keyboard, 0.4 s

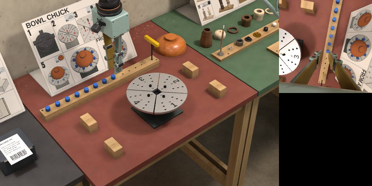R -124 1090 1427, 1 100 -1, -64 2 76, 29. Camera 1192, -2 65 76, 100 3 0

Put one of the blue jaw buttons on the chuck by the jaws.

> a8 f17 w7 e2
